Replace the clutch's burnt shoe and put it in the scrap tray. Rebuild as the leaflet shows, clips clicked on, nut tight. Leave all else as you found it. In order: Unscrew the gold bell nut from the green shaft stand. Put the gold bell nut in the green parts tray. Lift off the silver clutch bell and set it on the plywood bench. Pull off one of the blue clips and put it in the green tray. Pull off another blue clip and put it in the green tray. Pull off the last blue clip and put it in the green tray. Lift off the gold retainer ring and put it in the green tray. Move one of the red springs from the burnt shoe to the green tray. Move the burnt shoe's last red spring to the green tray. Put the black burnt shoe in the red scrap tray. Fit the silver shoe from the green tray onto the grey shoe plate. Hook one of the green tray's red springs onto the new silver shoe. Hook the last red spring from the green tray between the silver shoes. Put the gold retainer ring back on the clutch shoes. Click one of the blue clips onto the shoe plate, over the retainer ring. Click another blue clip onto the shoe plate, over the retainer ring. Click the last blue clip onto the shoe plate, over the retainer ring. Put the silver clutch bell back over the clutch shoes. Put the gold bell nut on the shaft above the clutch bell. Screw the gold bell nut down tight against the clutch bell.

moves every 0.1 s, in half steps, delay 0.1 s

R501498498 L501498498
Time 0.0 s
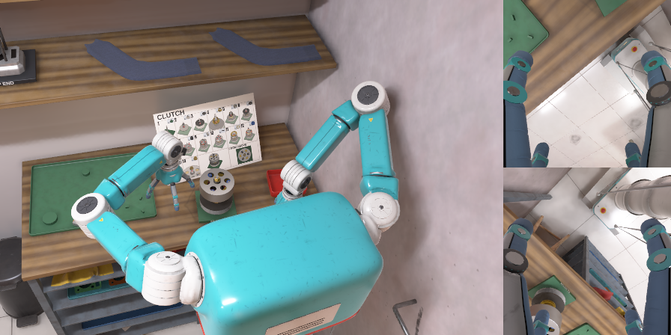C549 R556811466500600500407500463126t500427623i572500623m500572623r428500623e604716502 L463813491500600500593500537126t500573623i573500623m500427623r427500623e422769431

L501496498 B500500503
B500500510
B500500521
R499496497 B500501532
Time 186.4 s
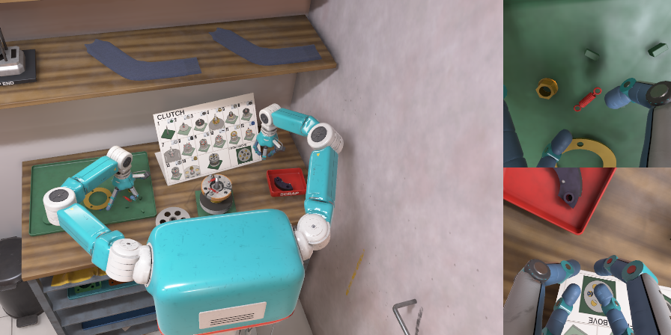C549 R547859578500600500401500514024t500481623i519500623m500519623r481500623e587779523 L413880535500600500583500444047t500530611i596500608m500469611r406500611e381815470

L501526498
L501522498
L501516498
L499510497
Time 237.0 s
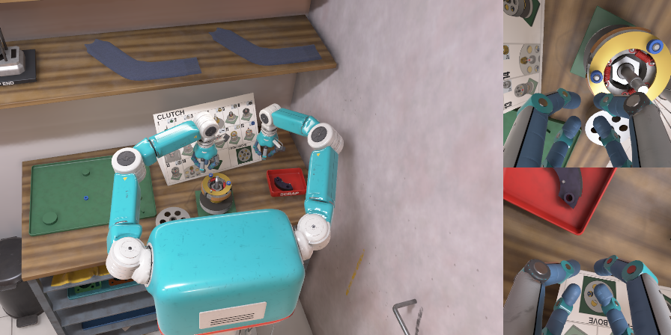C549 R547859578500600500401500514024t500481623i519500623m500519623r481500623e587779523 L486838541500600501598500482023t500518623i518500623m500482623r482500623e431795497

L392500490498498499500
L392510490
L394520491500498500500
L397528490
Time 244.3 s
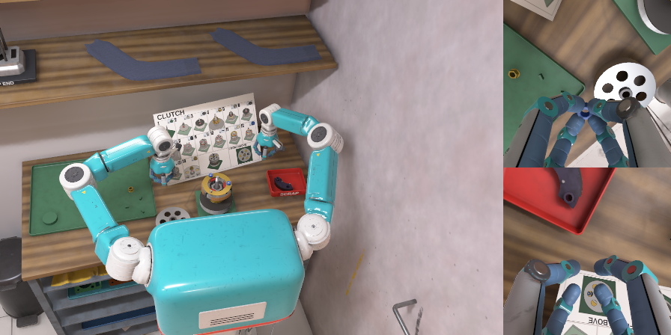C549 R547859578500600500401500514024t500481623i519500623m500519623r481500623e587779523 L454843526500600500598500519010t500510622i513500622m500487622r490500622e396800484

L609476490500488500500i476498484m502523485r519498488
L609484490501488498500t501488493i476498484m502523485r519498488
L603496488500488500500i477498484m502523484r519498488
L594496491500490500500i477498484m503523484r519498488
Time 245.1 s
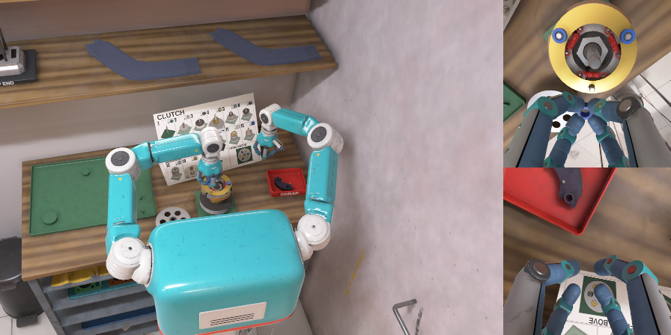C549 R547859578500600500401500514024t500481623i519500623m500519623r481500623e587779523 L494839522500600500594500534010t500510622i513500622m500487622r490500622e427795497

Lt501488493i477498484m503523484r519498488
Lt501488493i477498484m503523484r519498488
Li477498484m503523484r519498488
Lt501487493i477498485m503523485r519498489
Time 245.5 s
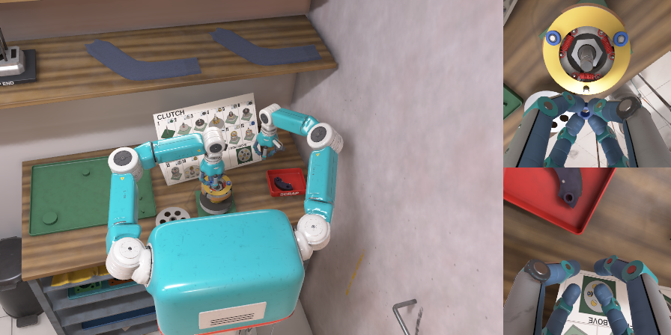C549 R547859578500600500401500513024t500481623i519500623m500519623r481500623e587779523 L495838522500600500594500534010t500510622i513500622m500487622r490500622e428794497

L501508498t501488493i477498485m503523485r518498488
L501524498t501488493i477498485m503523485r518498489
L502534497t501487492i477498484m503523485r519498488
L501534498t501487492i477498484m503523484r518498488
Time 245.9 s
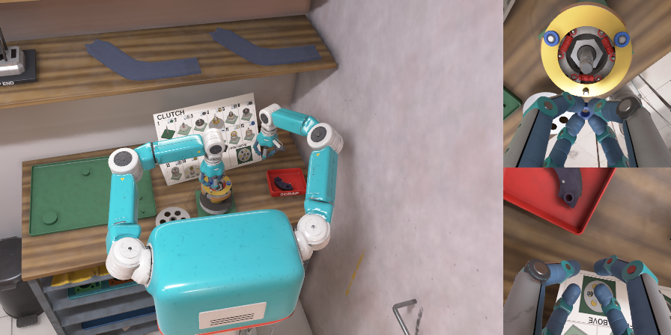C549 R547859578500600500401500513024t500481623i519500623m500519623r481500623e587779523 L495841522500600500594500534010t500511622i513500622m500487622r490500622e428796497

L501526498t501487493i477498485m503523485r518498489
L501518498t501488493i477498485m503523485r518498489
L501510498t501488493i477498485m503523485r518498489
L499508497t501488493i477498485m503523485r518498489
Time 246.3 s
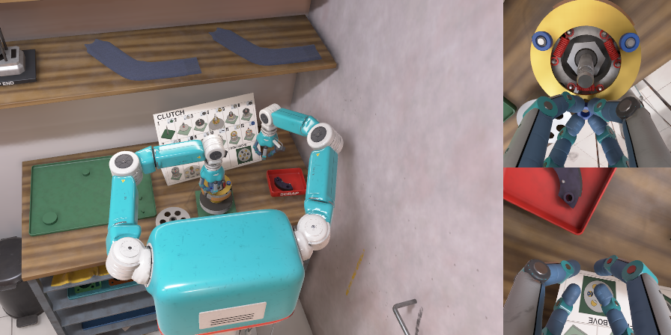C549 R547859578500600500401500513024t500481623i519500623m500519623r481500623e587779523 L496848523500600500594500534010t500510622i513500622m500487622r490500622e428800497

L499504497t501488493i477498485m503523485r518498489
Lt501488493i477498485m503523485r518498489
L501498498t501488493i477498485m503523485r518498489
Lt501488493i477498485m503523485r518497489
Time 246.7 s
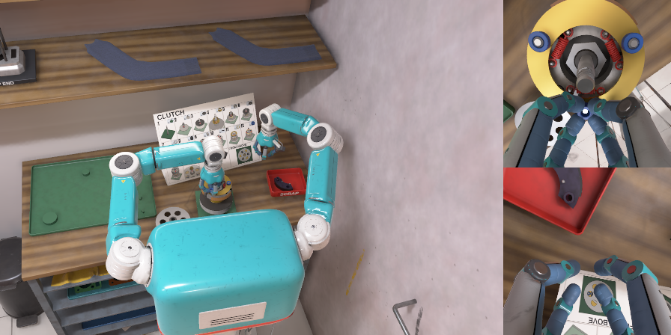C549 R547859578500600500401500514024t500481623i519500623m500519623r481500623e587779523 L496849522500600500594500534010t500510622i513500622m500487622r490500622e428800497

Lt501488493i477498485m504523485r518497489
Lt501488493i477498485m504523485r518497489
Lt501488493i477498485m504523485r518497489
L501500498t501488493i477498485m504523485r518497489
L501502498t501488493i477498485m504523485r518497489
L499504497t501488493i477498485m504523485r518497489
L499506497t501488493i477498484m504523485r518497489
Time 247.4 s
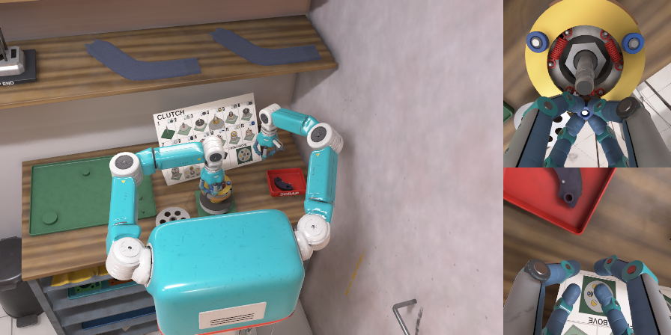C549 R547859578500600500401500514024t500481623i519500623m500519623r481500623e587779523 L496850522500600500594500534010t500510622i513500622m500487622r490500622e428801497

L501506498t501488492i477498484m504523484r518497489
L501506498t501488492i477498484m504523484r517497489
Lt501488493i477498485m504523485r517497489
Lt501488493i477497485m504523485r517497489
Lt501488494i477497485m504523485r517497490
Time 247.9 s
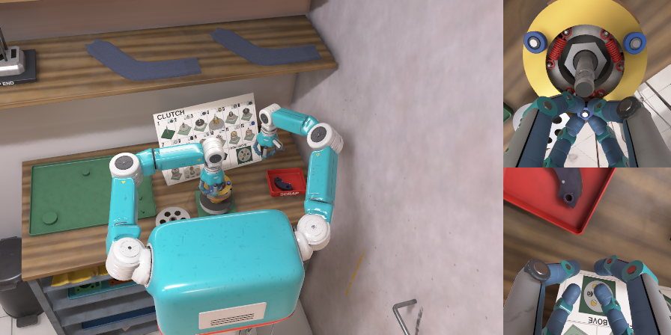C549 R547859578500600500401500514024t500481623i519500623m500519623r481500623e587779523 L496851522500600500594500534010t500510622i513500622m500487622r490500622e428801497

Lt501489494i477497485m504523485r517497490
L500504500t501489494i477497485m504523485r517497490
L500506500t501489494i477497485m504523485r517497490
Lt501489494i477497485m504523485r517497490
L500508500t501489494i477497485m504523485r517497490
Lt501489494i477497485m504523485r517497490
Lt501489494i477497485m504523485r517497490
Lt501489494i477497485m504523485r517497490
Lt501489494i477497485m504523485r517497490
L500502500t501489494i477497485m504523485r517497490
L500498500t501489494i477497485m504523485r517497490
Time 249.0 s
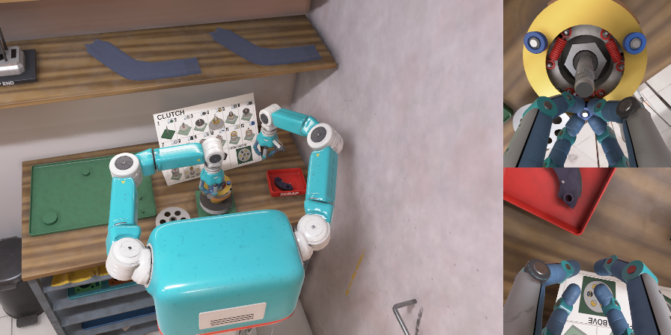C549 R547859578500600500401500513024t500481623i519500623m500519623r481500623e587779523 L496851522500600500594500534010t500510622i513500622m500487622r490500622e428801497

L501496498t501489494i477497485m504523485r517497490
L501494498t501489494i477497485m504523485r517497490
Lt501489494i477497485m504523485r517497490
Lt501488493i477497484m504524483r517497489
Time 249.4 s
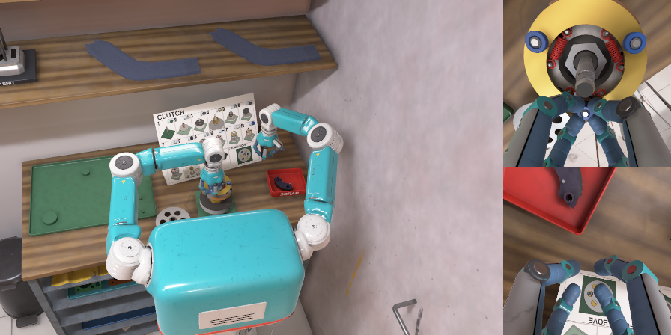C549 R547859578500600500401500514024t500481623i519500623m500519623r481500623e587779523 L496850522500600500594500534010t500511622i513500622m500487622r489500622e428801497

L499496497t501488493i476497484m504524483r517497489
Lt501488493i477497485m504524484r517497490
Lt501491495i482498489m502518489r513498493
Lt500497498i493499497m501507497r505499498
L501498498t500501500i501500500m500499500r499500500
Lt500502500i502500500m500498500r498500500
L501496498t500503500i503500500m500497500r497500500
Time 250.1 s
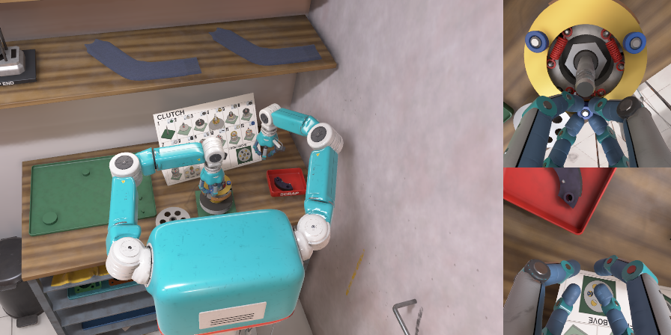C549 R547858578500600500401500513024t500481623i519500623m500519623r481500623e587779523 L496850522500600500594500534012t500512622i514500622m500486622r488500623e428801497

L501488498t500504500i503500500m500497500r496500500
L499478497
L499466497t500503500i501500500r496500500
L501458498t500503500i501500500
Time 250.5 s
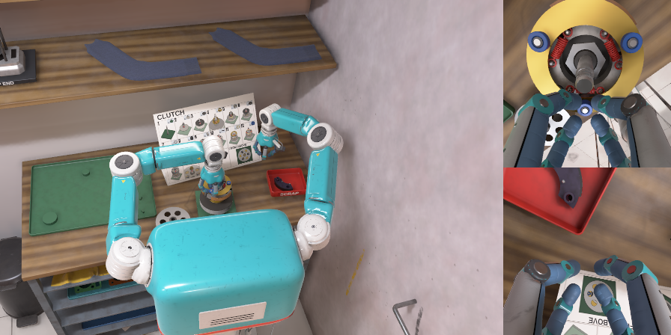C549 R547859578500600500401500514024t500481623i519500623m500519623r481500623e587779523 L496848522500600500594500534019t500516622i517500622m500483622r485500623e428800497

L500454500i501500500m500499500r497500500
L500454500t500502501
L501470498i501500501
L499488497m500499501
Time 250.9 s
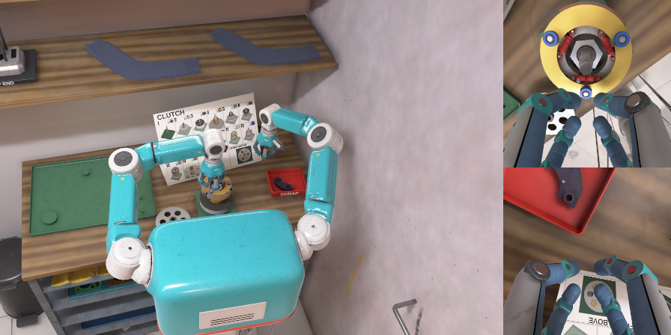C549 R547859578500600500401500514024t500481623i519500623m500519623r481500623e587779523 L496839523500600500594500534023t500518623i518500622m500482623r482500623e429795497

hold
hold
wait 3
L501500498
hold
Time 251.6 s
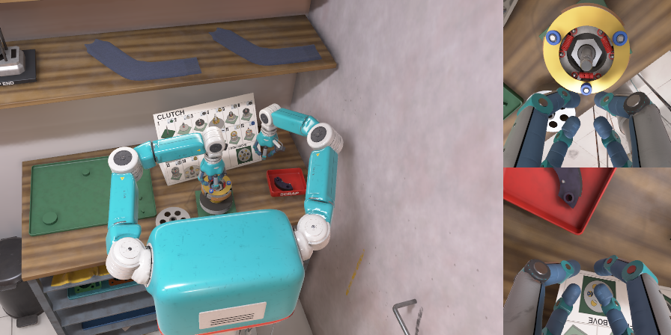C549 R547859578500600500401500513024t500481623i519500623m500519623r481500623e587779523 L495838522500600500594500534025t500519623i519500623m500481624r481500623e429794497

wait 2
Lt500505501i505500501m500496501r495500502
Lt500527505i528500505m500473505r473500506
Lt500559497i560500497m500440497r440500498
Lt500570484i574500481m500426481r426500481
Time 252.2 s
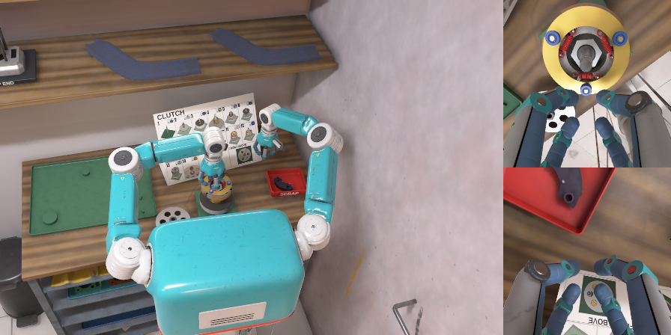C549 R547859578500600500401500513024t500481623i519500623m500519623r481500623e587779523 L495838522500600500594500534038t500526625i525500625m500475625r475500625e429794497

Lt500557473i563500470m500437470r438500470
Lt500533475r464500473
hold
hold
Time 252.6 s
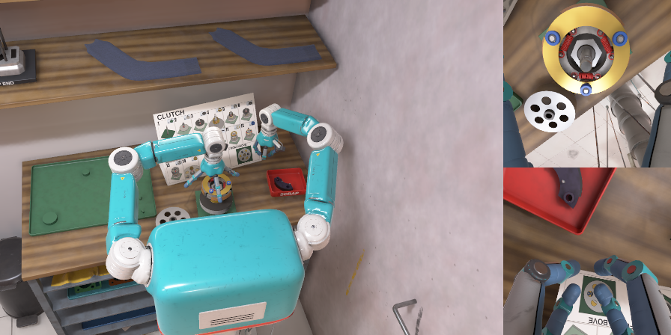C549 R547859578500600500401500514024t500481623i519500623m500519623r481500623e587779523 L495838522500600500594500534126t500597607i599500605m500401606r401500606e429794497

hold
L478492486500504500500t500496504i491500508m500507507r504500504
L454490472500510500500t500490508i488500511m500511510r508500507
L430492462500516500500t500491507i490500509m500510508
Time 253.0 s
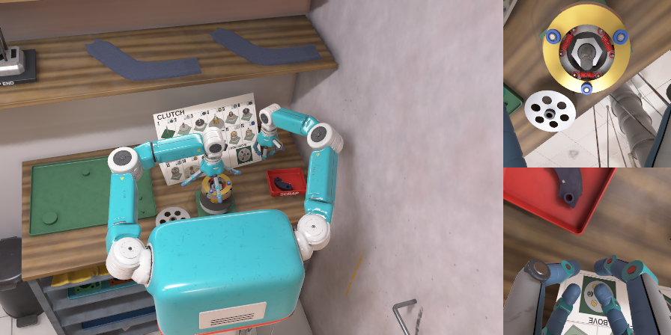C549 R547859578500600500401500513024t500481623i519500623m500519623r481500623e587779523 L494838522500600500594500533126t500602602i603500602m500398602r399500604e427794497

L412498455500520500500t500496501i496500502m500504502r504500502
L404508450500522500500i501500498m500499498r500500499
L405522448500524500500t500502496i508500493m500492493r493500494
L417548456498524499500t500494504i515500486m500485486r486500486
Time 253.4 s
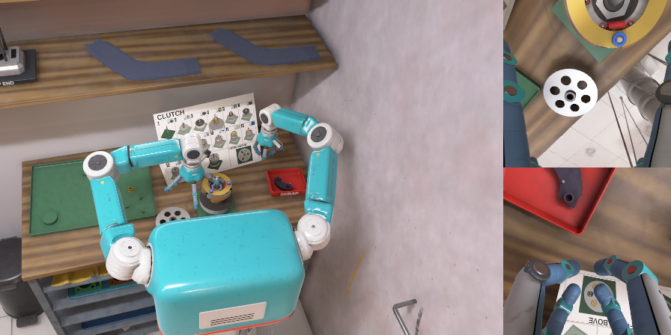C549 R547859578500600500401500513024t500481623i519500623m500519623r481500623e587779523 L476838513500600501598500520126t500592611i590500614m500410614r410500613e408796491

L435572465497520501500t500490508
L462588478499512502500t500498502i505500495m500495495r495500495
L485590490t500493503i492500507m500508507r507500506
L498574496t500496502i493500506m500507506r503500502
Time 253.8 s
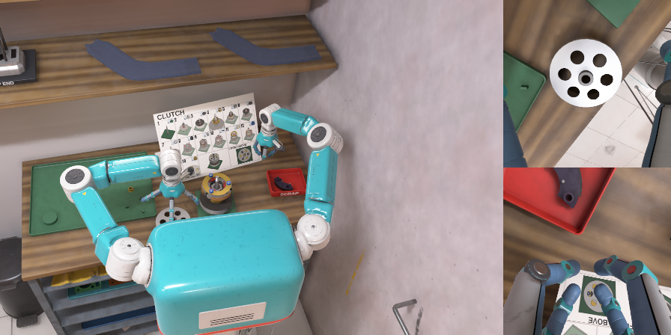C549 R547859578500600500401500513024t500481623i519500623m500519623r481500623e587779523 L462853505500600500600500505126t500585616i602500602m500398602r399500604e393805483

L501552498500500500500i493500505m500508506r506500504
L501526498i499500500m500502500r501500500
L501506498i501500498m500499498r500500499
Li503500497r498500497
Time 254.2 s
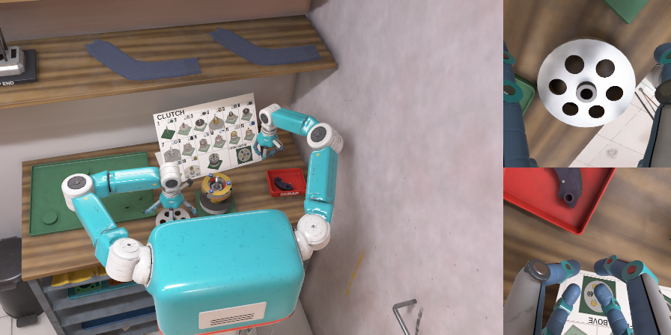C549 R547859578500600500401500514024t500481623i519500623m500519623r481500623e587779523 L461866505500600500600500505126t500582617i591500613m500409613r409500613e393812482

Li508500493m500492493r494500495
Lt500496502r492500493
Lt500489505i499500500m500501500r501500500
L501500498t500499501i506500493m500493493r493500493
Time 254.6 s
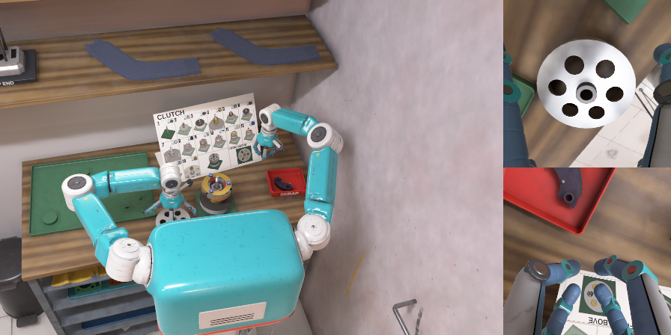C549 R547859578500600500401500514024t500481623i519500623m500519623r481500623e587779523 L461866505500600500600500505126t500581618i594500611m500406611r407500611e393812482

L500514500t500502500i497500501m500502500r502500500
L498530499i501500498m500499498r499500498
L499536497i500500499r500500499
L501536498i502500497m500499498r498500497
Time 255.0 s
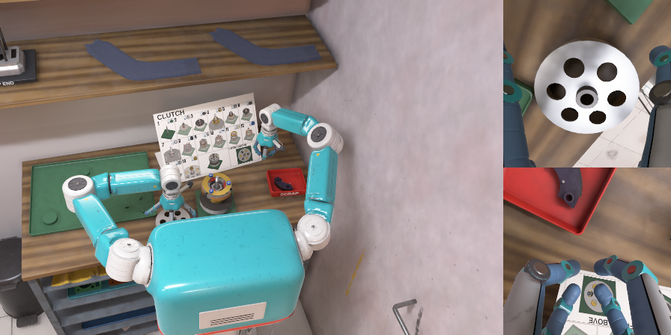C549 R547859578500600500401500514024t500481623i519500623m500519623r481500623e587779523 L461869505500600500600500505126t500579619i591500613m500408612r409500613e393814481

L501536498i503500496m500497496r497500496
L499536497t500498500i512500489m500488489r488500489
L499536497t500492503i505500496m500495496r495500496
L501530498t500500499i506500494m500494494r494500494
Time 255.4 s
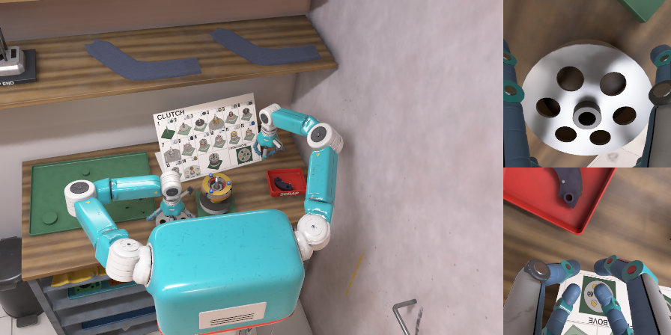C549 R547859578500600500401500514024t500481623i519500623m500519623r481500623e587779523 L461878505500600500600500505126t500579619i592500613m500408613r408500613e393819481

L501514498t500502499i495500502m500505502r505500502
Li496500502m500504502r504500502
Li495500502m500505502r505500502
Li491500505m500509505r509500505
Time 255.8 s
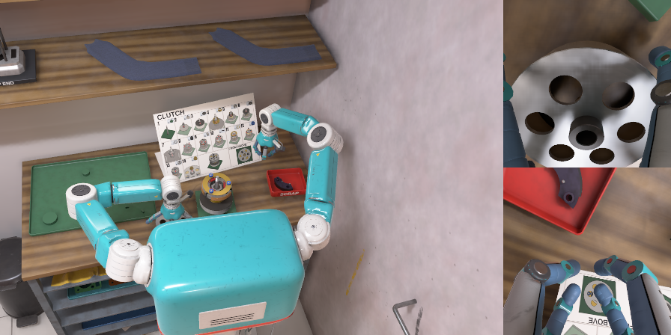C549 R547859578500600500401500513024t500481623i519500623m500519623r481500623e587779523 L461882505500600500600500505126t500579619i592500612m500408612r408500612e394822480

Li490500507m500510507r510500507
Lt500501499i494500504m500506504r506500504
Lt500492503i491500504m500509504r509500504
Lt500500501i496500503m500504503r504500503
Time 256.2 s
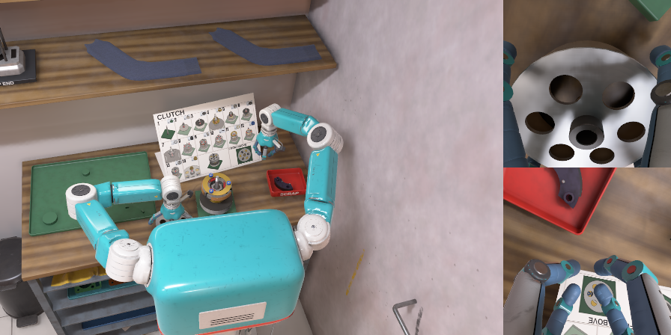C549 R547859578500600500401500513024t500481623i519500623m500519623r481500623e587779523 L461882505500600500600500505126t500579619i584500617m500416617r416500617e394822480

Lt500498501i491500504m500509504r509500504
Lt500505498i502500499m500498499r498500499
Lt500499501i496500502m500504502r504500502
Lt500492504i488500505m500512505r512500505
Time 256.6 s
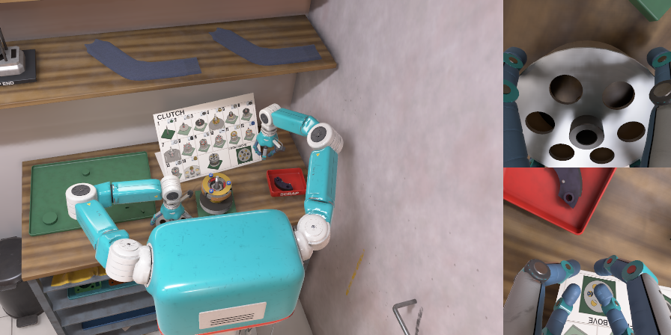C549 R547859578500600500401500513024t500481623i519500623m500519623r481500623e587779523 L461882505500600500600500505126t500577620i577500620m500423620r423500620e394822480

Lt500496503i499500502m500501502r501500502
Lt500499501i504500499m500501502r501500502
Lt500496501i484500504m500515504r515500504
Lt500485504i465500507m500534506r533500506
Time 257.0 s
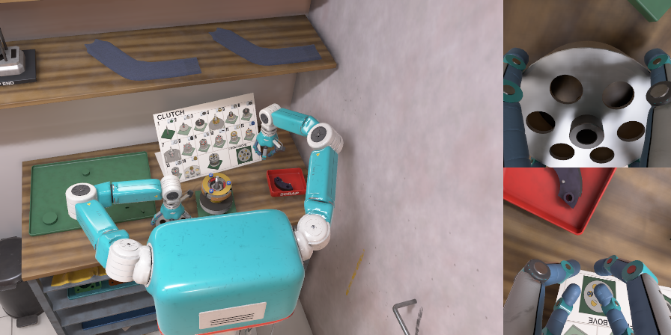C549 R547859578500600500401500513024t500481623i519500623m500519623r481500623e587779523 L461882505500600500600500505126t500576622i578500621m500423621r424500621e394821480

Lt500474506i452500505m500547504r546500504
Lt500475505r542500503
hold
hold
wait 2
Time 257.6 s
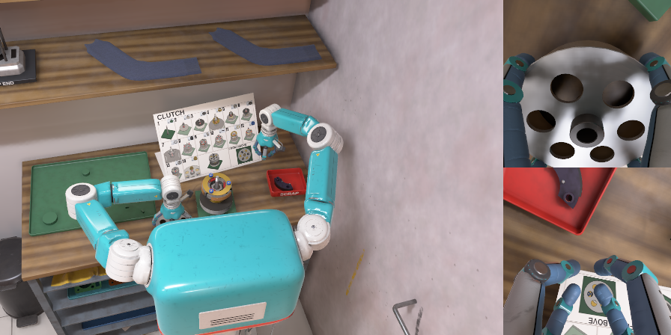C549 R547859578500600500401500514024t500481623i519500623m500519623r481500623e587779523 L461882505499600500600501505126t500571623i570500622m500432623r432500623e394821480

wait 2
L501498498
L501492498
L501482498
L501470498i458501503m501540503r540501503
L501456498
L501432498
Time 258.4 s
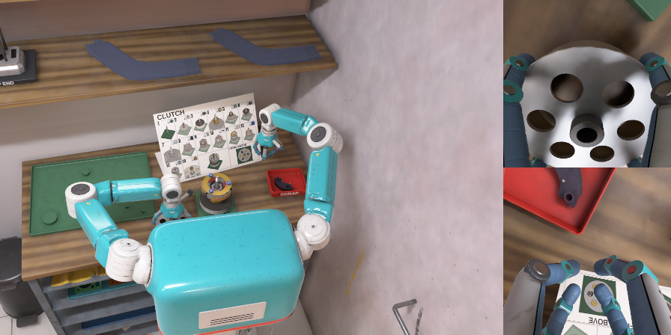C549 R547859578500600500401500513024t500481623i519500623m500519623r481500623e587779523 L461880505499600500600501505126t500571623i570500622m500432623r432500623e394820481

L502412501501502498500
L502396501500504500500
L501390498500504500500
L504384500500504500500i458501503m501540503r540501503
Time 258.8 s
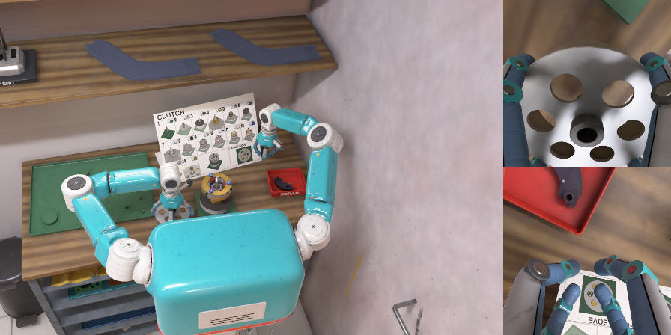C549 R547859578500600500401500513024t500481623i519500623m500519623r481500623e587779523 L461863505500600500600500504126t500571623i570500622m500432623r432500623e393811482

L515388507500504500500i458501503m501540503r540501503
L536400518500504500500i458501503m501540503r540501503
L560418529500506500500i458501503m501540503r540501503
L582442539i458502503m501540503r540502503
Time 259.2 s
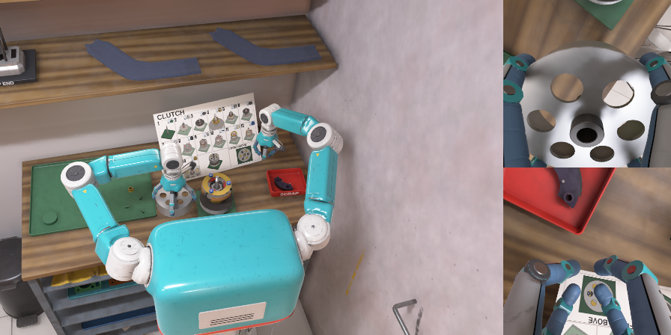C549 R547858578500600500401500514024t500481623i519500623m500519623r481500623e587779523 L464841507500600500600500501126t500571623i570500622m500432623r432500623e397798485

L593464544502504501500i458502503m501540503r540502503
L597482546502504501500i458502503m501540503r539502503
L596488547502504501500t500477505i458502503m501540503r539502503
L591492544501504498500i458502503m501539503r539502503
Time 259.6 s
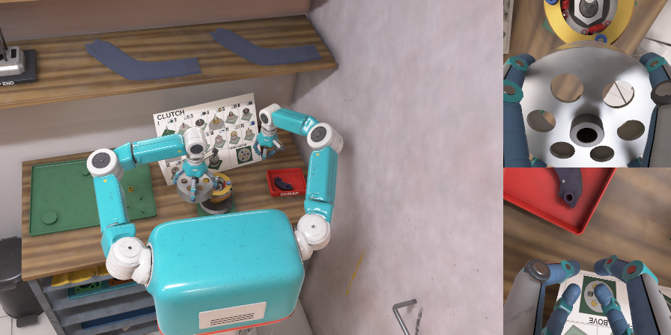C549 R547859578500600500401500514024t500481623i519500623m500519623r481500623e587779523 L484833517500600500600500497126t500571623i570500622m500432623r432500623e417793494

L576494537501504498500i458502503m501539503r539502503
L558494528503504499500i458502503m501539503r539502503
L537494519i458502503m501539503r539502503
L516494508i458502503m501539503r539502503
